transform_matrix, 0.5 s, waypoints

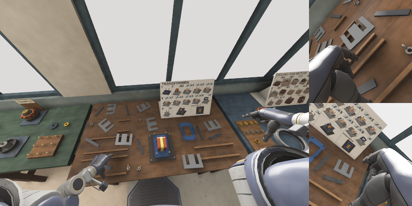R 283 -484 1115, 0 0 -100, 100 8 0, 72, tips 15 -12 123, 15 105 124, 6 43 74, -10 40 66, -21 39 60. L 253 248 842, 0 0 -100, -96 29 0, 70, tips 15 11 123, 15 -104 124, 7 -43 74, -10 -40 66, -21 -39 60. Base. Camera 108 -9 1540, 65 -7 -76, -10 -99 0
right matrix: -0.081 0.997 0.003 0.283 0.997 0.081 0.001 -0.484 0.001 0.003 -1.000 1.115; gripper: 0.072; thumb: 0.015 -0.012 0.123; index: 0.015 0.105 0.124; middle: 0.006 0.043 0.074; ring: -0.010 0.040 0.066; little: -0.021 0.039 0.060
left matrix: -0.285 -0.958 0.003 0.253 -0.958 0.285 0.002 0.248 -0.003 -0.002 -1.000 0.842; gripper: 0.070; thumb: 0.015 0.011 0.123; index: 0.015 -0.104 0.124; middle: 0.007 -0.043 0.074; ring: -0.010 -0.040 0.066; little: -0.021 -0.039 0.060
base: 0.000 0.000 0.000

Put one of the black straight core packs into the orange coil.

right matrix: -0.081 0.997 0.003 0.284 0.997 0.081 0.002 -0.485 0.001 0.003 -1.000 1.115; gripper: 0.071; middle: 0.006 0.043 0.075
left gripper: 0.030; thumb: 0.015 -0.016 0.124; index: 0.015 -0.074 0.125
